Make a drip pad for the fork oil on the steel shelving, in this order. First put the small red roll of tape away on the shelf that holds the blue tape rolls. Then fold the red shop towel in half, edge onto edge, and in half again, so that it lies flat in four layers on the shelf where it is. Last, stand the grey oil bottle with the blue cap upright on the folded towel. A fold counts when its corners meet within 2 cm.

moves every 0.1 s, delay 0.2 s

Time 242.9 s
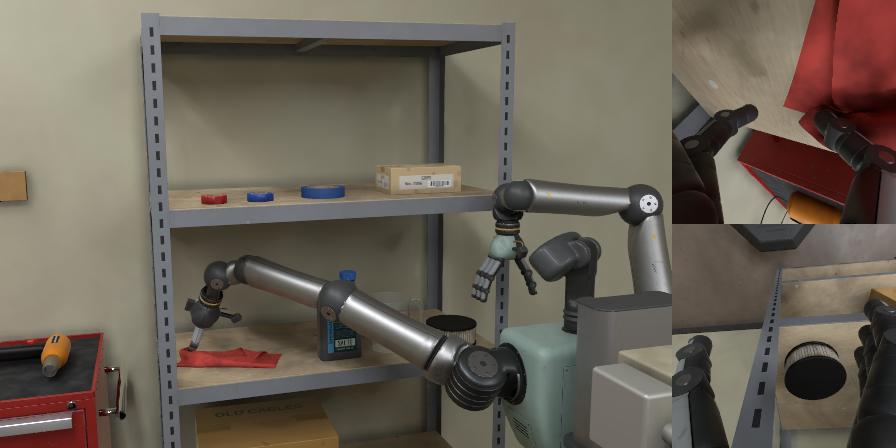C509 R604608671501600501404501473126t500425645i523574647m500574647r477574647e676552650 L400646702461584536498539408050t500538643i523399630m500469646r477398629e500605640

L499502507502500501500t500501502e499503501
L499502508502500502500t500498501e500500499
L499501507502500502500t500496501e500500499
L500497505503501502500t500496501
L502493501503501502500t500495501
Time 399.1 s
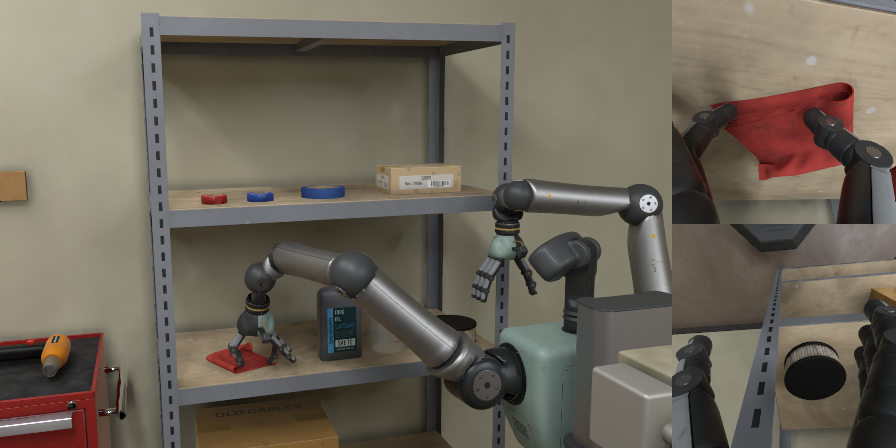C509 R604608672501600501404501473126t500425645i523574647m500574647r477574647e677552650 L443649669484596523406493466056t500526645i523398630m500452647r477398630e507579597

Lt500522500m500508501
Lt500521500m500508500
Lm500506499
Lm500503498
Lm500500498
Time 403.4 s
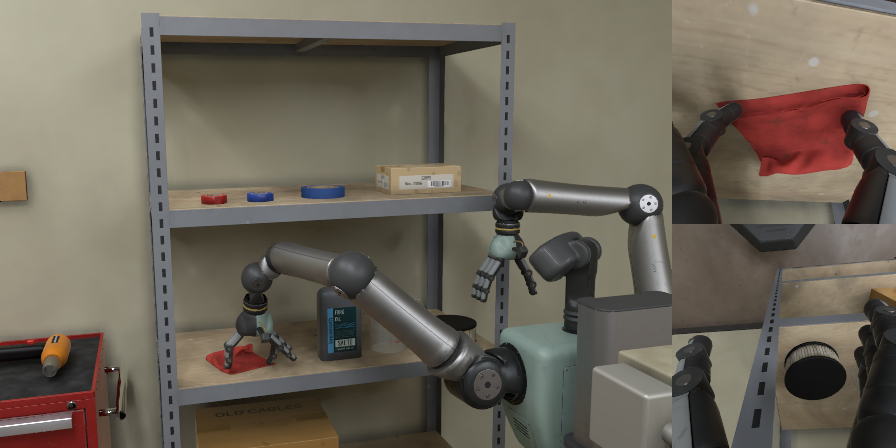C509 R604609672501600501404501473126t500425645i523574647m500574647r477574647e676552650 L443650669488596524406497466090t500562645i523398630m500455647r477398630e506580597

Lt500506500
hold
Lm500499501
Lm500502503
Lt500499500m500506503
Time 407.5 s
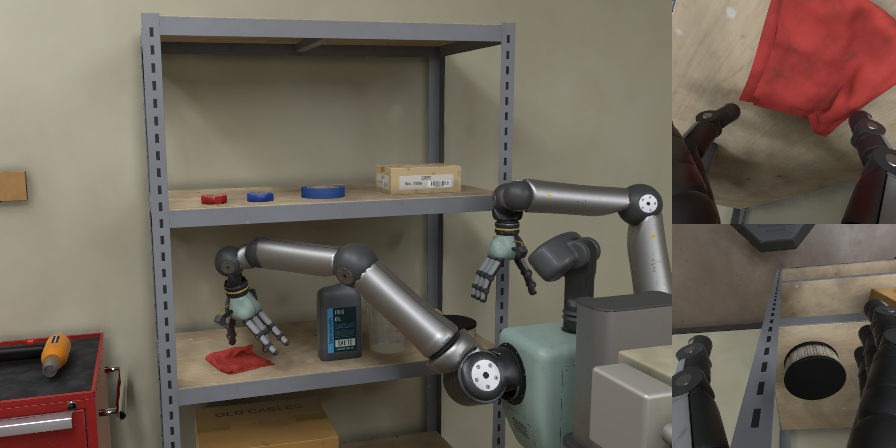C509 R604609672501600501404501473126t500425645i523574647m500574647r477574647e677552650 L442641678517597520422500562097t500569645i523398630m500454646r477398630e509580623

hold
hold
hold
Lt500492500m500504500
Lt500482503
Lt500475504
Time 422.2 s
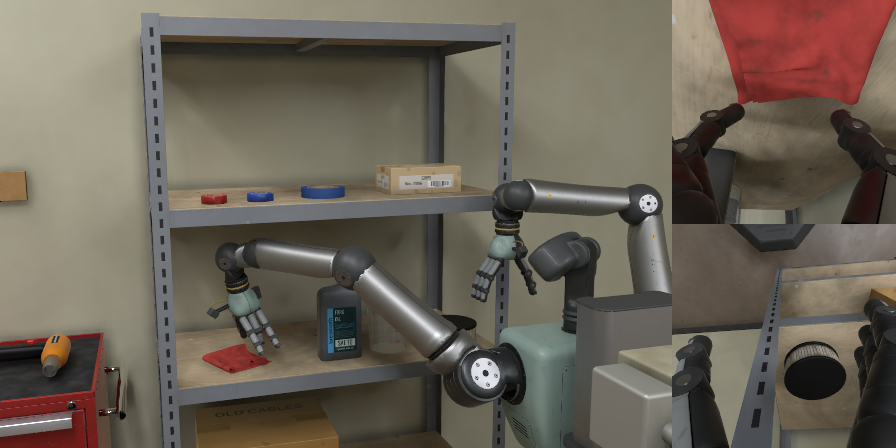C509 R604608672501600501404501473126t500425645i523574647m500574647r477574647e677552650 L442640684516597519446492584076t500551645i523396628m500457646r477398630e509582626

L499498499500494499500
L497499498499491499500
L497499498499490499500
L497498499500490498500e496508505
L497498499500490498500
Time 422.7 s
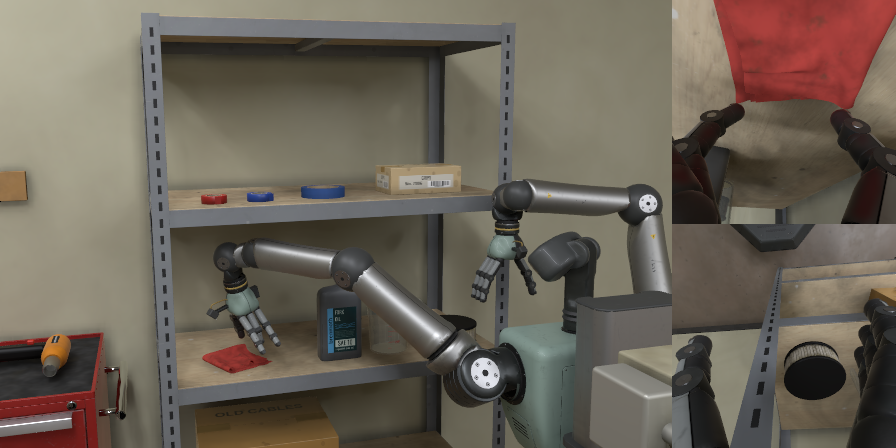C509 R604608672501600501404501473126t500425645i523574647m500574647r477574647e677552650 L440640684516597520438494578076t500551645i523396628m500457646r477398630e508583627

L497499499499490499500
L497499498499490499500
L497498498500489499500
L496498498500490498500
L496498498499490498500
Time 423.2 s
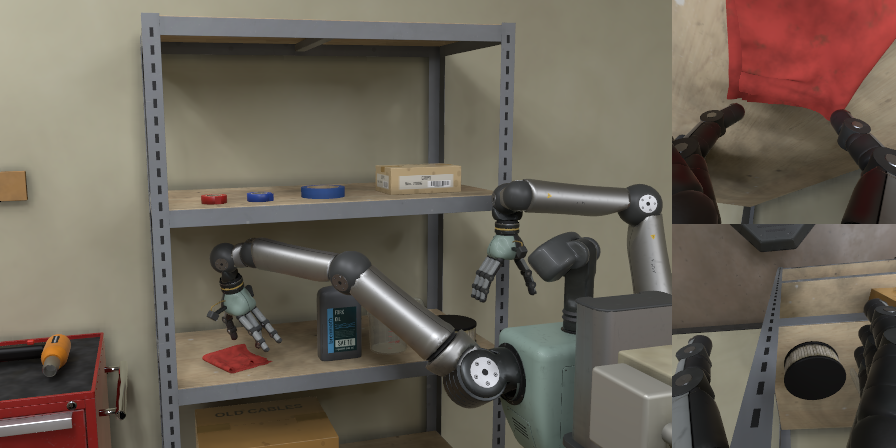C509 R604608672501600501404501473126t500425645i523574647m500574647r477574647e677552650 L438640684515596522425497566076t500551645i523396628m500457646r477398630e507585628

L497500499499490499500
L498499499500490499500
L498498498500490498500
L497498498499490498500
L497498499499490499500
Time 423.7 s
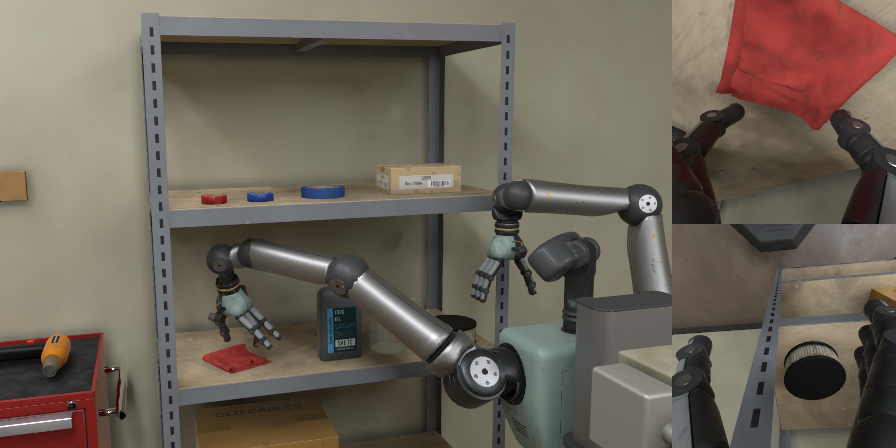C509 R604609672501600501404501473126t500425645i523574647m500574647r477574647e677552650 L435640684514596525412500548076t500551645i523396628m500457646r477398630e505588629

L497499499500490499500
L497499498500490499500
L497499498499490498500
L497498499499489498500
L497498499500489499500
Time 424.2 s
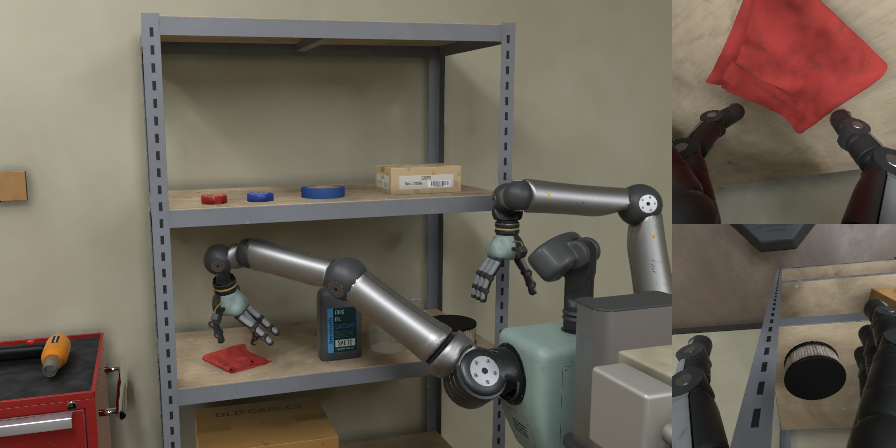C509 R604608672501600501404501473126t500425645i523574647m500574647r477574647e677552650 L432640683511596527405503530076t500551645i523396628m500457646r477398630e504590630

L497499498500490499500
L497498498500490498500
L497499498499490498500
L497499499499490499500
L497498499499490499500e497509507
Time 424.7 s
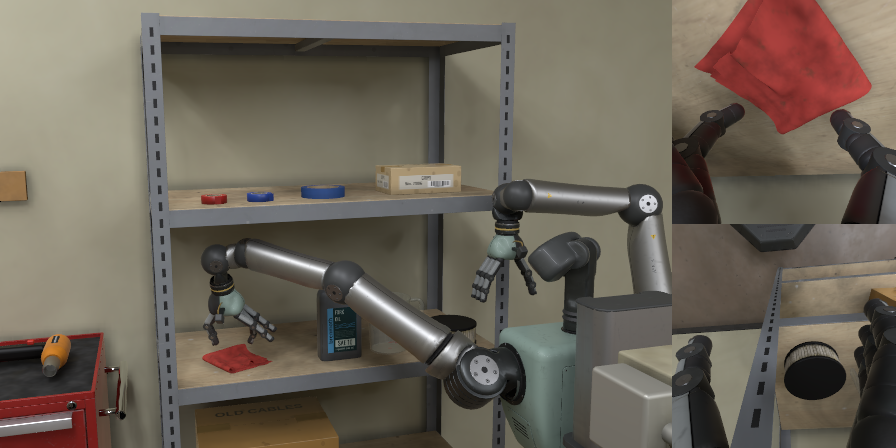C509 R604608672501600501404501473126t500425645i523574647m500574647r477574647e677552650 L430639683509595528401507510076t500551645i523396628m500457646r477398630e503592631

L497498498500490499500
L497499498500490499500
L498503498500491499500
L499507499500494499500
L501509499
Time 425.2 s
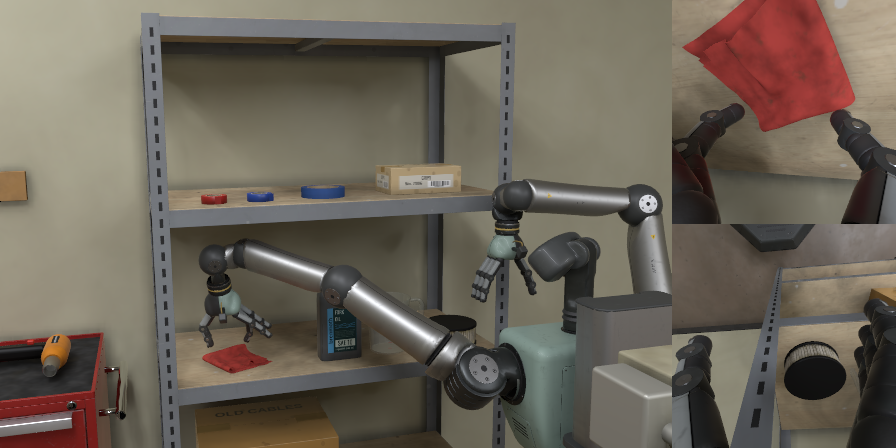C509 R604608672501600501404501473126t500425645i523574647m500574647r477574647e677552650 L427640682506596529401509491076t500551645i523396628m500457646r477398630e502595633

L502509499500499500500
L502509499
L502509499
hold
hold
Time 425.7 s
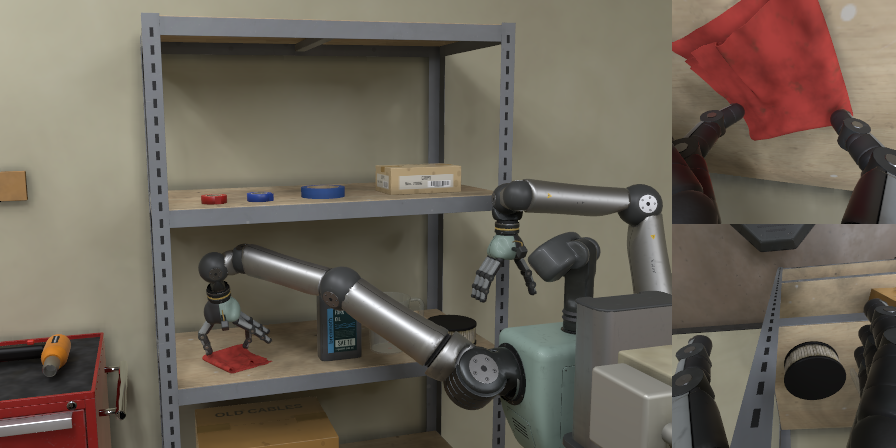C509 R604608672501600501404501473126t500425645i523574647m500574647r477574647e677552650 L427645682506595529401510486076t500551645i523396628m500457646r477398630e501595631

L502499499
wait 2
L503499501
L505499502
L506499503e501502505
L506499502
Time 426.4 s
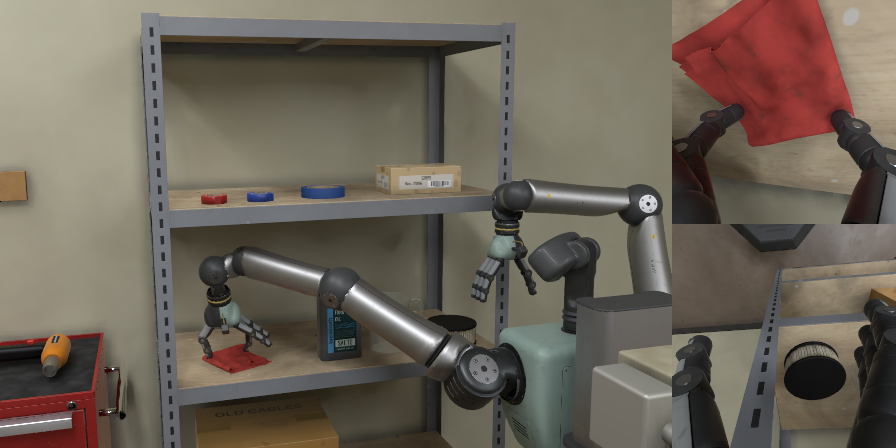C509 R604609672501600501404501473126t500425645i523574647m500574647r477574647e677552650 L427647683506595529401510487076t500551645i523396628m500457646r477398630e502594631

L505499501
hold
L502499499
hold
L502498499
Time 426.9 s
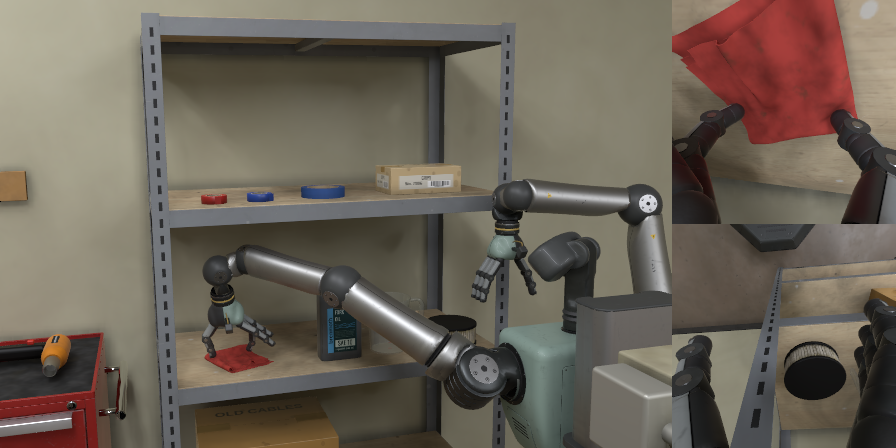C509 R604609672501600501404501473126t500425645i523574647m500574647r477574647e677552650 L429647684506595529401510487076t500551645i523396628m500457646r477398630e502594631

L502493499
L504489498499501500500
L512492493498502500500
L522496489497503501500
L527497486497505501500
L529498485496505501500
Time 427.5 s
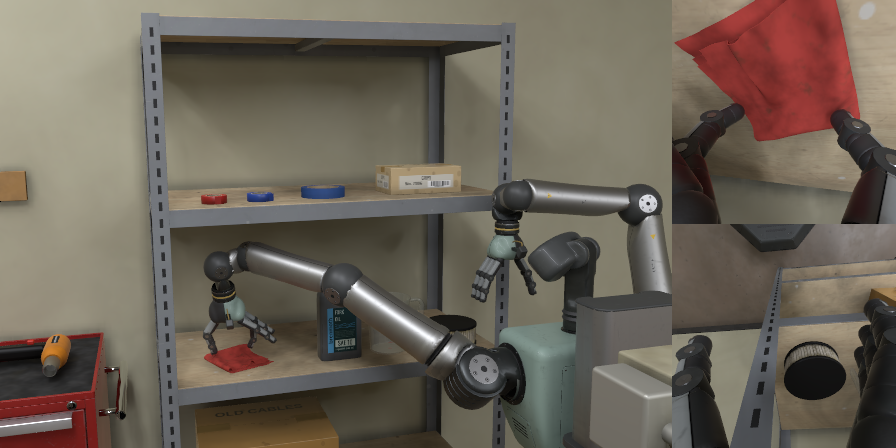C509 R604609672501600501404501473126t500425645i523574647m500574647r477574647e677552650 L432644682507596527401510488076t500551645i523396628m500457646r477398630e504589628

L528499485496505501500
L527500486496505501500
L523503488496504500500
L518506491497503500500
L511508495498502500500
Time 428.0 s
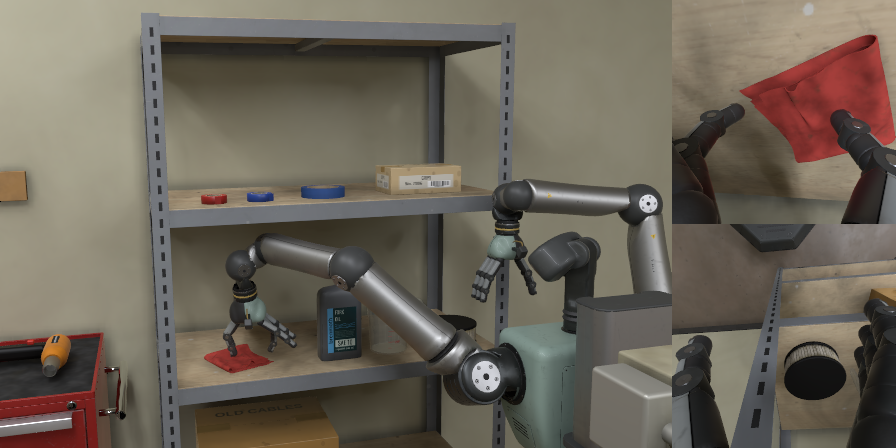C509 R604609672501600501404501473126t500425645i523574647m500574647r477574647e677552650 L445644675506598521400507496076t500551645i523396628m500457646r477398630e508580616

L504508498
L502505499
hold
hold
hold
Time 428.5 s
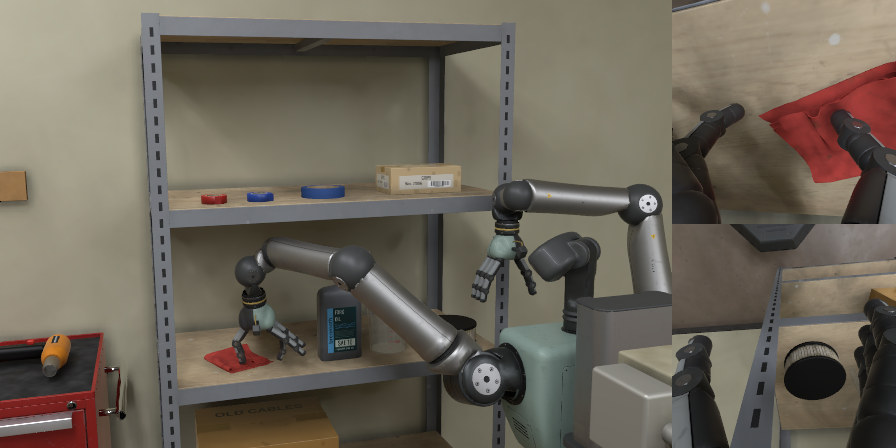C509 R604609672501600501404501473126t500425645i523574647m500574647r477574647e677552650 L449648673507598517400507499076t500551645i523396628m500457646r477398630e508579612

hold
L502499500
L504499501
L505499502
L506498502
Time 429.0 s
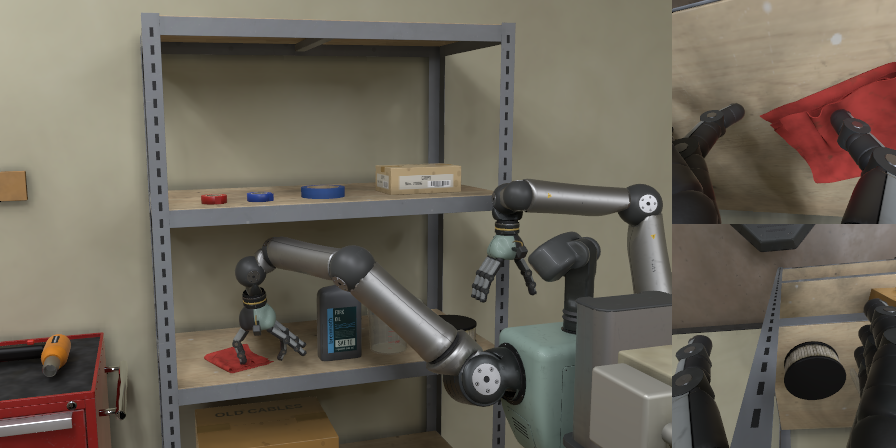C509 R604609672501600501404501473126t500425645i523574647m500574647r477574647e677552650 L450648673507598517400507499076t500551645i523396628m500457646r477398630e508579611

L506499502
L505499502
L505499502
L505498502
hold
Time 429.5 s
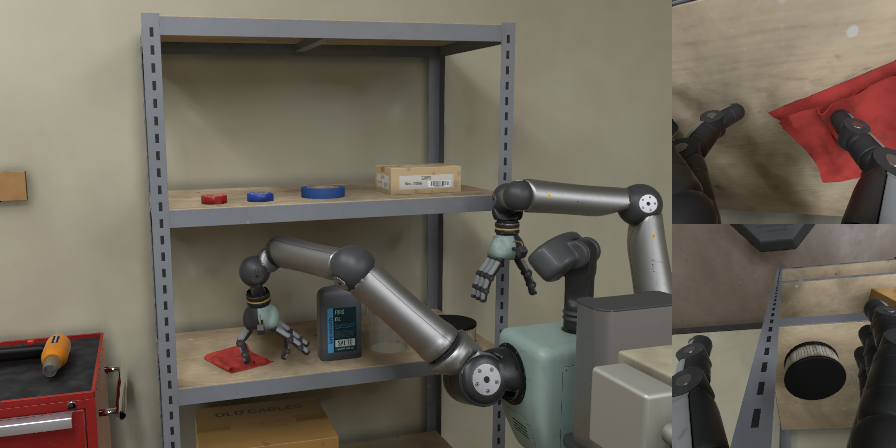C509 R604609672501600501404501473126t500425645i523574647m500574647r477574647e677552650 L452648675507598517400507499076t500551645i523396628m500457646r477398630e508579611

hold
L502499499
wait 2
L503499500
L505499501
L505499502
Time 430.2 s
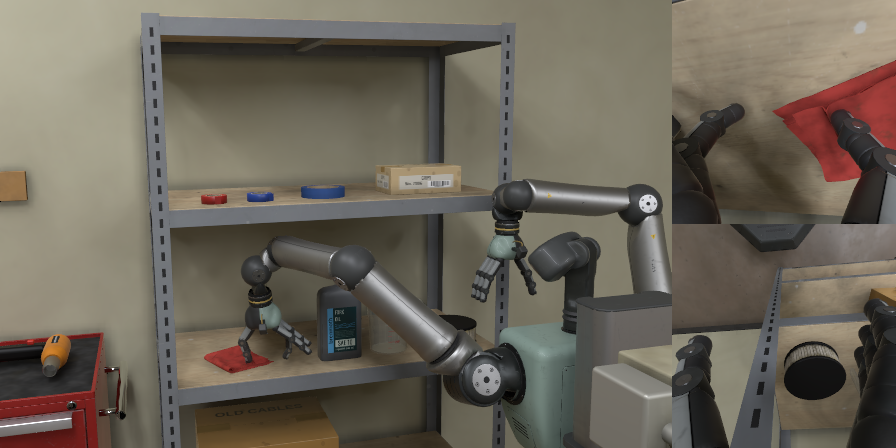C509 R604609672501600501404501473126t500425645i523574647m500574647r477574647e677552650 L453648675507598517400507499076t500551645i523396628m500457646r477398630e508579610

L505499502
hold
hold
hold
L498498497
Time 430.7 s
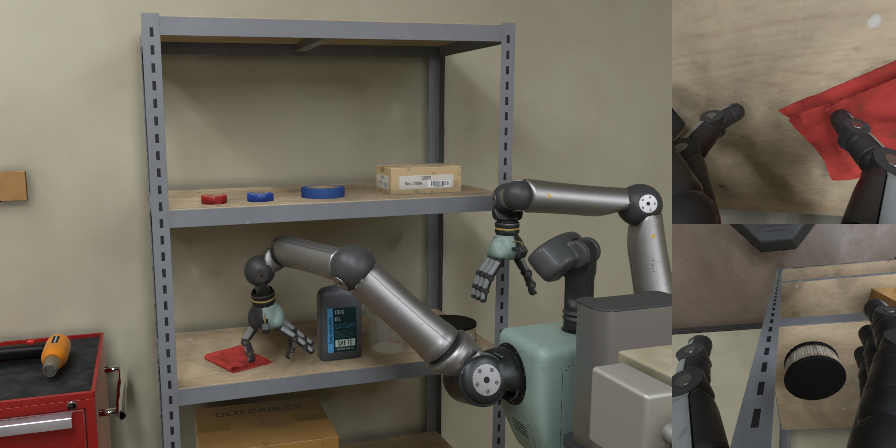C509 R604609672501600501404501473126t500425645i523574647m500574647r477574647e677552650 L455648676507598517400507499076t500551645i523396628m500457646r477398630e508579610

L495498495
L494499494
L494499494
L494499494
L494498494
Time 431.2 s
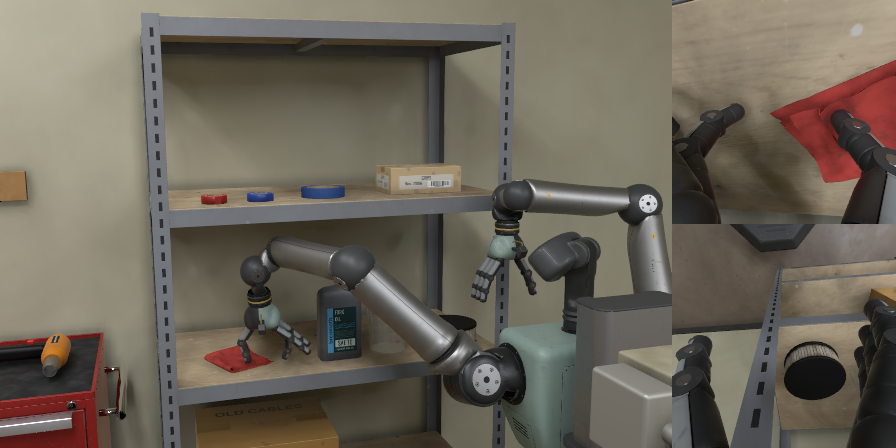C509 R604609672501600501404501473126t500425645i523574647m500574647r477574647e677552650 L452648674507598517400508499076t500551645i523396628m500457646r477398630e508579611

L493495495
L493492497
L491491501501501502500
L488492504502503504500
L487494506502504505500
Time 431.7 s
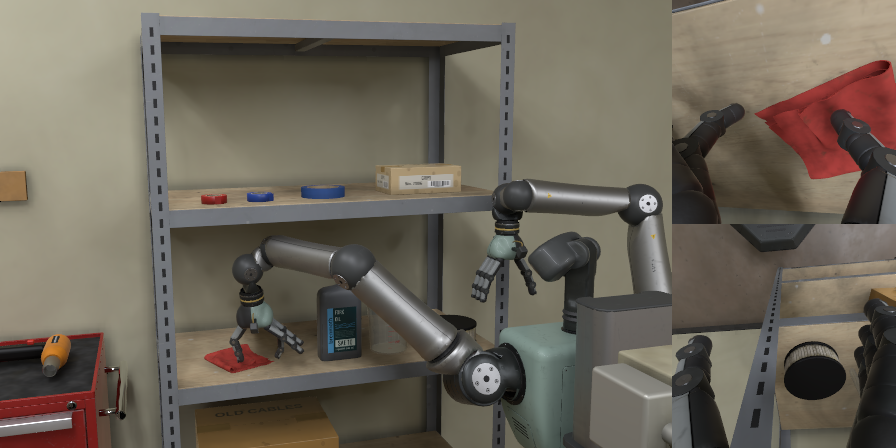C509 R604609672501600501404501473126t500425645i523574647m500574647r477574647e677552650 L447646672507598518400507499076t500551645i523396628m500457646r477398630e508579613

L486496508503505506500
L485497509504505507500
L486497508504505507500
L487496507503505506500
L489497506502504505500
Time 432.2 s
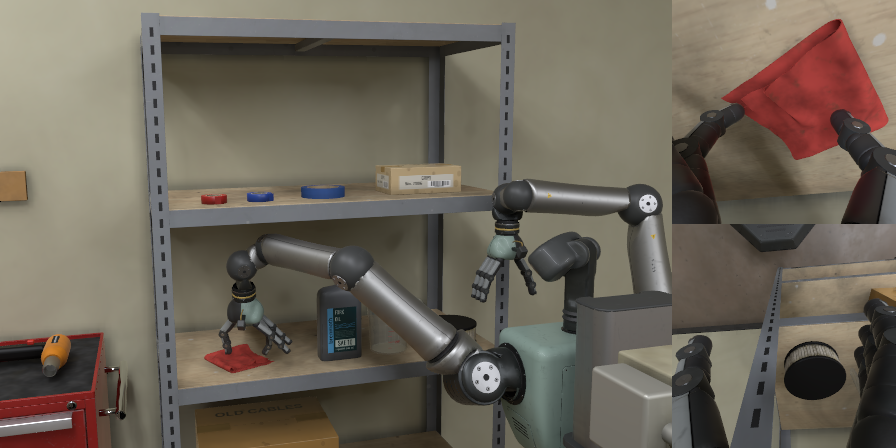C509 R604609672501600501404501473126t500425645i523574647m500574647r477574647e677552650 L439644677498597522400497508076t500551645i523396628m500457646r477398630e508580616

L495498504502502503500
hold
hold
hold
Lt500509500m500490500
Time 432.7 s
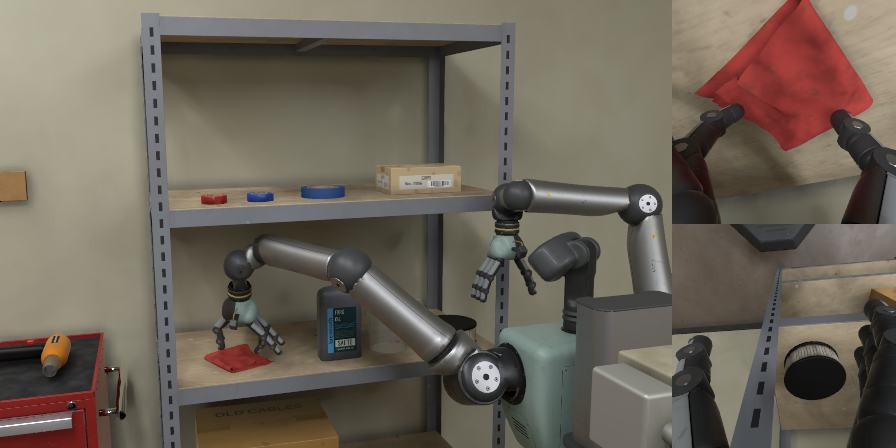C509 R604609672501600501404501473126t500425645i523574647m500574647r477574647e677552650 L435643679494596526401491512076t500551645i523396628m500457646r477398630e507581616

Lt500501502m500491500
Lt500500502m500492500
Lt500501502m500494501
Lt500503502m500495501
Lt500505501m500495501
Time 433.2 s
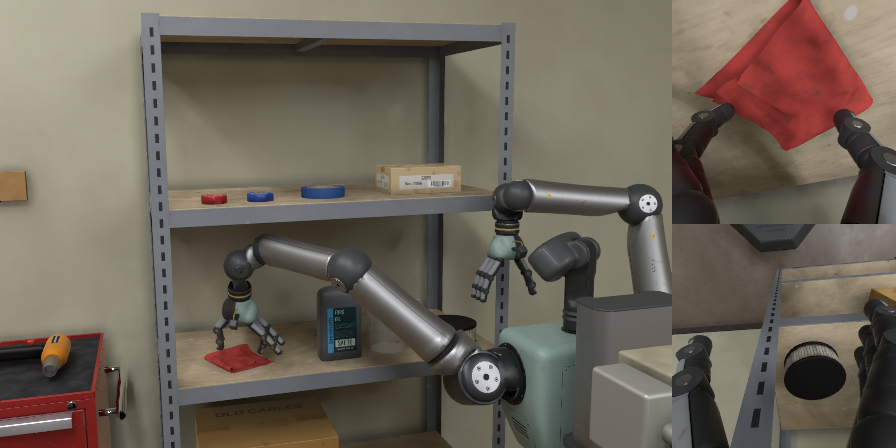C509 R604609672501600501404501473126t500425645i523574647m500574647r477574647e677552650 L435643679494596526401491512088t500554647i523396628m500449647r477398630e507581616

Lt500506500m500495500
Lt500507499m500495500
Lt500507499m500495500
Lt500506499m500495500
Lt500505499m500495500
